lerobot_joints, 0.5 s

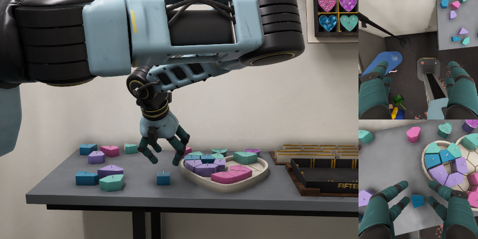R joints 99 65 -117 122 -127 61 -15, 502 -259 917, 50 -5 -86, -10 -100 0, 37, tips 19 -27 131, 19 27 131, -19 26 131, -19 -26 131. L joints 128 60 -78 126 -58 110 -18, 323 200 1214, 20 0 -98, 0 -100 0, 112, tips 19 66 131, 19 -66 131, -19 -66 131, -19 66 131. Torso joints 705. Base. Camera -357 -456 1197, 96 18 -22, 19 -98 -1
{"right_j1.pos": 99.4, "right_j2.pos": 65.4, "right_j3.pos": -116.8, "right_j4.pos": 122.0, "right_j5.pos": -127.2, "right_j6.pos": 61.0, "right_j7.pos": -15.4, "right_grip.pos": 33, "right_thumb_x.pos": 18.6, "right_thumb_y.pos": -26.8, "right_thumb_z.pos": 131.2, "right_index_x.pos": 18.6, "right_index_y.pos": 26.8, "right_index_z.pos": 130.9, "right_middle_x.pos": -18.6, "right_middle_y.pos": 26.2, "right_middle_z.pos": 131.4, "right_ring_x.pos": -18.6, "right_ring_y.pos": -25.6, "right_ring_z.pos": 131.0, "left_j1.pos": 127.5, "left_j2.pos": 60.4, "left_j3.pos": -77.7, "left_j4.pos": 125.5, "left_j5.pos": -57.7, "left_j6.pos": 109.5, "left_j7.pos": -18.1, "left_grip.pos": 100, "left_thumb_x.pos": 18.6, "left_thumb_y.pos": 66.1, "left_thumb_z.pos": 131.0, "left_index_x.pos": 18.6, "left_index_y.pos": -66.1, "left_index_z.pos": 131.0, "left_middle_x.pos": -18.6, "left_middle_y.pos": -66.1, "left_middle_z.pos": 131.0, "left_ring_x.pos": -18.6, "left_ring_y.pos": 66.1, "left_ring_z.pos": 131.0, "t1.pos": 705.3, "forward.pos": 0.0, "left.pos": 0.0, "turn_left.pos": 0.0}

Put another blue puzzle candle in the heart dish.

{"right_j1.pos": 97.4, "right_j2.pos": 64.8, "right_j3.pos": -117.6, "right_j4.pos": 121.4, "right_j5.pos": -129.4, "right_j6.pos": 59.4, "right_j7.pos": -14.1, "right_grip.pos": 37, "right_thumb_x.pos": 18.6, "right_thumb_y.pos": -28.8, "right_thumb_z.pos": 131.2, "right_index_x.pos": 18.6, "right_index_y.pos": 28.8, "right_index_z.pos": 130.9, "right_middle_x.pos": -18.6, "right_middle_y.pos": 28.2, "right_middle_z.pos": 131.4, "right_ring_x.pos": -18.6, "right_ring_y.pos": -28.6, "right_ring_z.pos": 131.0, "left_j1.pos": 127.5, "left_j2.pos": 60.4, "left_j3.pos": -77.7, "left_j4.pos": 125.5, "left_j5.pos": -57.7, "left_j6.pos": 109.5, "left_j7.pos": -18.1, "left_grip.pos": 100, "left_thumb_x.pos": 18.6, "left_thumb_y.pos": 66.1, "left_thumb_z.pos": 131.0, "left_index_x.pos": 18.6, "left_index_y.pos": -66.1, "left_index_z.pos": 131.0, "left_middle_x.pos": -18.6, "left_middle_y.pos": -66.1, "left_middle_z.pos": 131.0, "left_ring_x.pos": -18.6, "left_ring_y.pos": 66.1, "left_ring_z.pos": 131.0, "t1.pos": 705.3, "forward.pos": -0.1, "left.pos": 0.0, "turn_left.pos": 0.0}
